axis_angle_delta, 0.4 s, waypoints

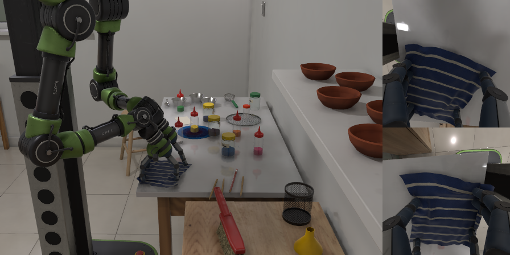R 293 -64 18, -3 0 -100, -100 -6 3, 101, tips 0 -61 146, 12 58 147, -12 58 147. L 302 55 15, 0 -1 -100, 99 10 0, 126, tips 0 75 146, 12 -73 146, -12 -73 147. Base. Camera 507 -1347 728, -7 93 -37, 100 7 -1

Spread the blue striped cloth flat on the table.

right position: 0.7 0.4 -0.2; rotation: -0.05 0.28 0.96 1.7; gripper: 11.4; thumb: 0.0 -0.8 -0.1; index: 0.0 0.6 0.0; middle: 0.0 0.6 0.0
left position: 0.6 0.4 -0.1; rotation: 0.11 0.09 0.99 1.6; thumb: 0.0 -0.2 0.0; index: 0.0 0.1 0.1; middle: 0.0 0.0 0.0
base: 0.0 0.0 0.0
